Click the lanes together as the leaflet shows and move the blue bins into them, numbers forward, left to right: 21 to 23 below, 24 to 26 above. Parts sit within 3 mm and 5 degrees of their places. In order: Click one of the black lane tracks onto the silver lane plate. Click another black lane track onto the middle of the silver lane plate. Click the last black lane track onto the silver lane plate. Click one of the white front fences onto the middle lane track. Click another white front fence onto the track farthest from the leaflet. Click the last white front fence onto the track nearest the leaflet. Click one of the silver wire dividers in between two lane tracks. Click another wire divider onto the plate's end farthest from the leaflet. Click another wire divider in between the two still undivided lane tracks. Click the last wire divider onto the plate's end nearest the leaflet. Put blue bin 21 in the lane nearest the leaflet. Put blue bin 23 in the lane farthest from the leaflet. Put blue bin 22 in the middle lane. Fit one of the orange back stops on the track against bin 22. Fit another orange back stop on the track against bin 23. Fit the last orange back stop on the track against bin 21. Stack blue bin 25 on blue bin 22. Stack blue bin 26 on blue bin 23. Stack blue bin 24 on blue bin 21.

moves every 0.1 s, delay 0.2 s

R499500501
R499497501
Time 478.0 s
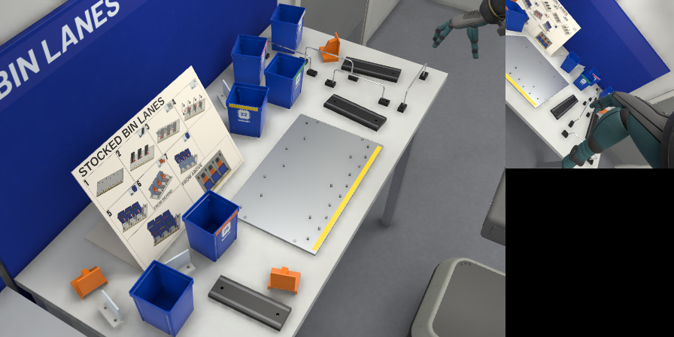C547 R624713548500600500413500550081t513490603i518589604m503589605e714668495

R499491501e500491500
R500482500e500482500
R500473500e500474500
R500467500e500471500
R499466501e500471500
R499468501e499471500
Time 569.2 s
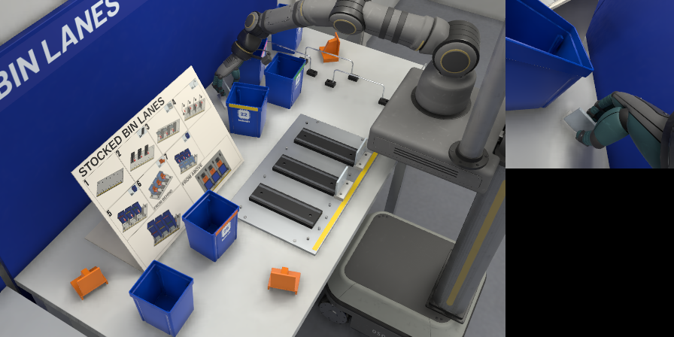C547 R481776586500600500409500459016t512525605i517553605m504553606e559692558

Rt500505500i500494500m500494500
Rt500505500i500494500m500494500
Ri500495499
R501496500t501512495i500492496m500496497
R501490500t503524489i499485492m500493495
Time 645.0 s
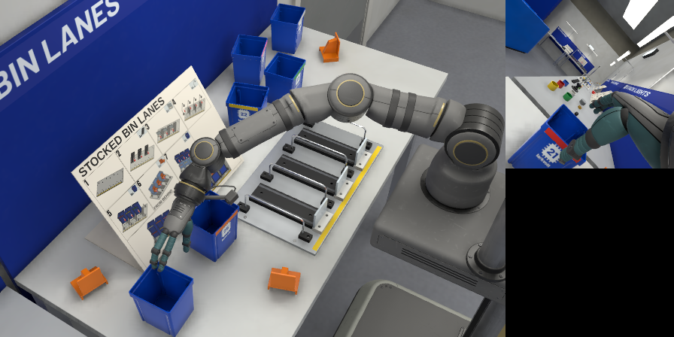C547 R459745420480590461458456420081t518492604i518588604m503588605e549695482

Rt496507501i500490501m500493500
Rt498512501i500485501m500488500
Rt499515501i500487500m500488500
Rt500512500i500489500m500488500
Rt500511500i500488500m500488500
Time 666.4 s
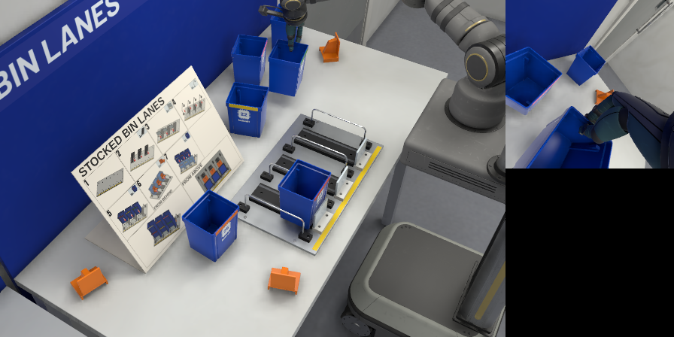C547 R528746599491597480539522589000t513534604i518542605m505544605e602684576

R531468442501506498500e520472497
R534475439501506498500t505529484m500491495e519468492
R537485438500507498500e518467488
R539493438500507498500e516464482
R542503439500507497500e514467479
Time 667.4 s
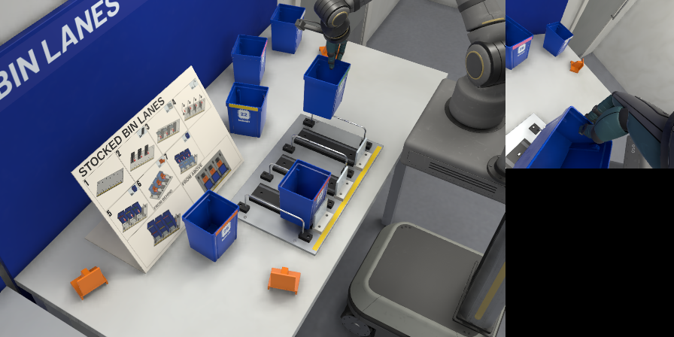C547 R553732555491598484553518583000t513534604i518542605m506544604e615660568

R523547474e482500488
R515543485e482497484
R508529493e487497487
R503516498499501500500t506529484m500492496e493498492
R501505500e498499497
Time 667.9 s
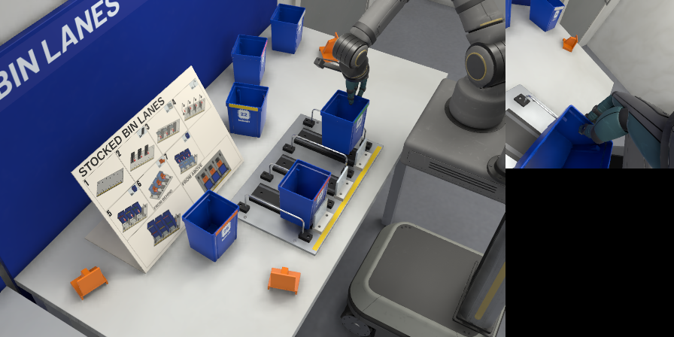C547 R565749541493599486558516580000t514534604i518542605m504543604e610659564

hold
hold
hold
hold
R502503499502498502500
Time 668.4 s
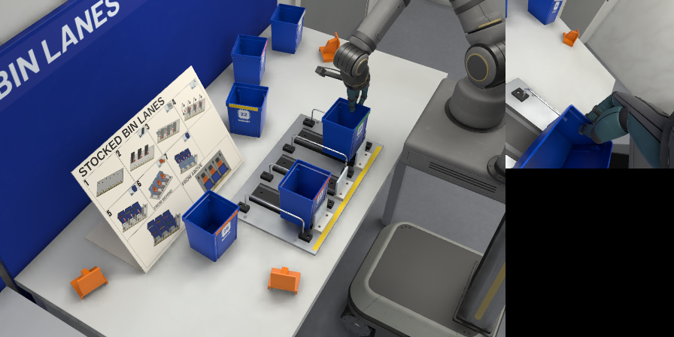C547 R566753540493599485559516579000t514534604i518542605m504544604e609658562

R505506497503496503500e499494490
R505507497503496503500e498492487
R503505498502497502500e498492488
R501504500e498496493
R500505501
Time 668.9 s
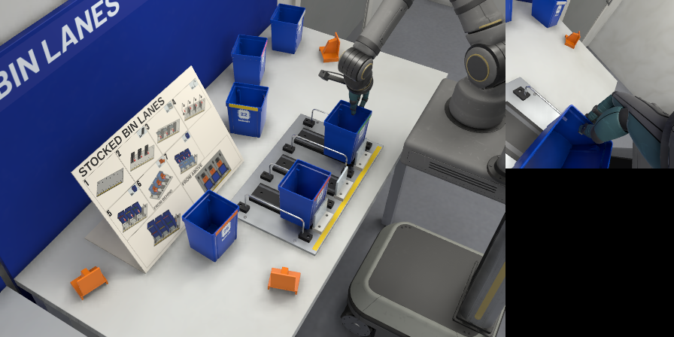C547 R567755539491599488556515581000t514534604i518542605m504544604e608657560

R500505501
hold
R500502500
hold
hold
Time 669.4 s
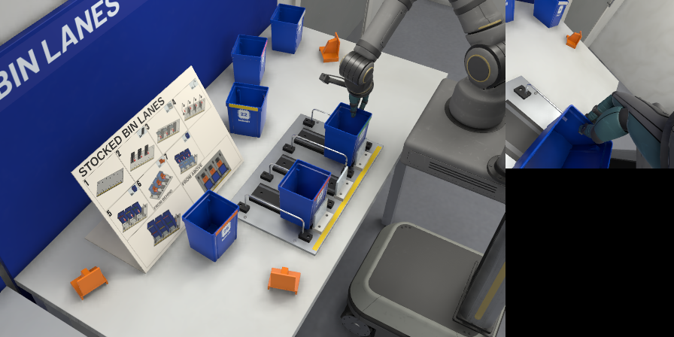C547 R567756539490599488555515582000t514534604i518542605m504544604e607656558

hold
R500500501t503516493i499489495m500496498
Rt499500500i500499500m500499500
Rt500499500i500501500m500501500
Rt500499500i498502500m500502500
Rt500499499i499503500m500503500
Rt500498500i499503500m500503500
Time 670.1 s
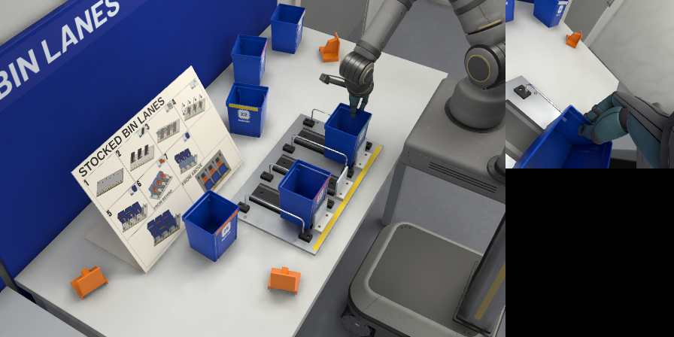C547 R567757539490599488555515582000t514531605i519543606m504544604e607657558

Rt500492500i499512500m500509501
Rt499488500i500516500m500513501
Rt499491500i500512500m499511501
hold
hold
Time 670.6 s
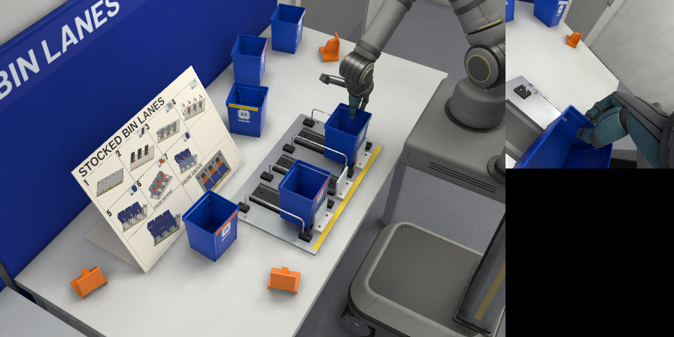C547 R567757539490599488555515582015t513525604i518553606m504553605e607657558

hold
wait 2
R500492501e505493494
R498478501e514482485
R488467506501498501500
R471465513501495503500
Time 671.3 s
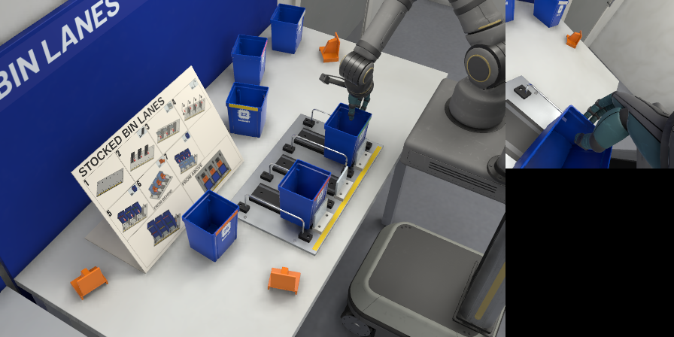C547 R567756539490599488555515582027t513520604i518559606m503559605e607656558

R453472520502492505500
R440482526502490506500e486512507
R433490529502488507500e479519511
R430494531501488507500e475524512
R430495531501487507500e474525509
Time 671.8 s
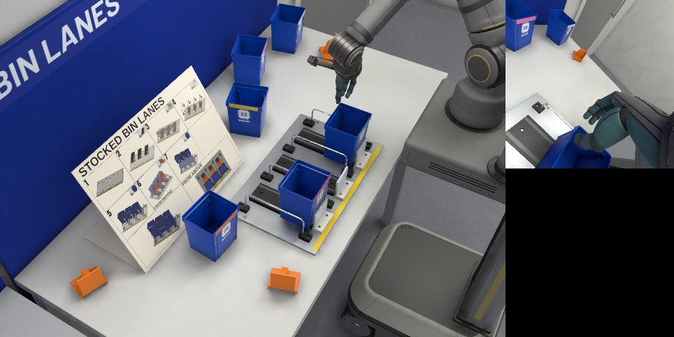C547 R555745544487599489549516586027t513520604i518559606m503559605e610653554

R429496531501487508500e474527507
R430496531501487508500e474528505
R430496532501488508500e473531503
R431498531501488508500e472533500
R433501530501488508500e471536497
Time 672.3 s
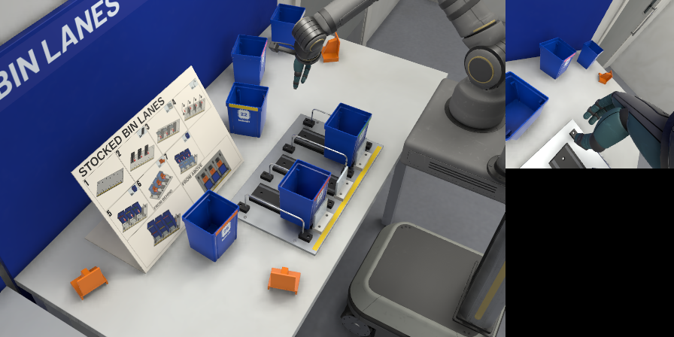C547 R527743556481597487532519593027t513520604i518559606m503559605e599663558

R442509526501489507500e473536495
R457520520501492506500e478534496
R473523512
R487518506
R495509502500499502500
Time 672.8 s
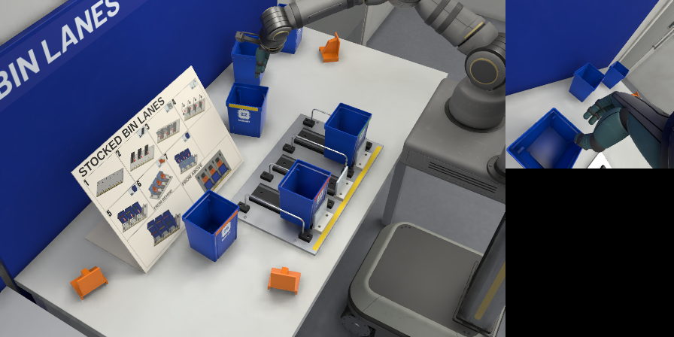C547 R502744567474595484516520597027t513520604i518559606m503559605e588677557

R499503501
hold
hold
R500509500i500498500m500499500
R500518500t500501501i500499500
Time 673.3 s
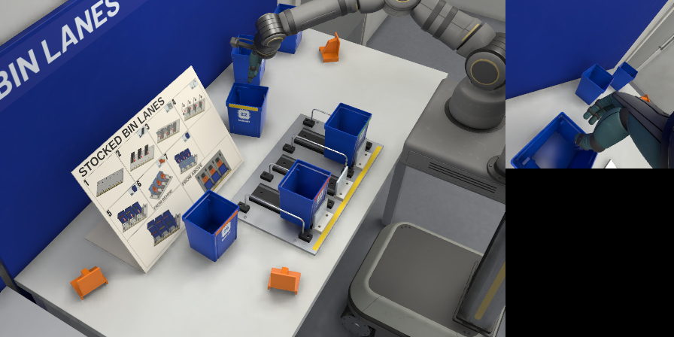C547 R498749569473595484513520597027t513520604i518559606m503559605e586681557

R500527500
R500530500t500501500m500499500
R500528500
R501523501
R501515501
